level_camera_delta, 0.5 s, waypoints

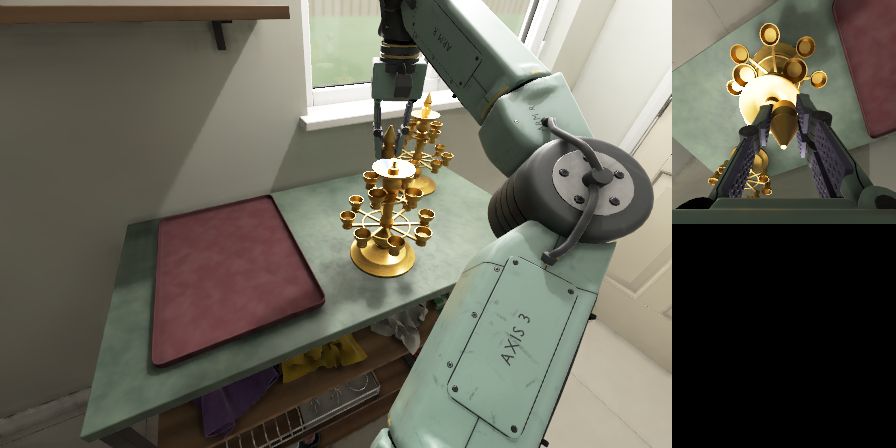R 103 218 526, 1 100 3, -100 0 6, 26. Base. Camera 521, 0 62 79, 100 0 0

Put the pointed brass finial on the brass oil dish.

R518507509496489500491 B500500500
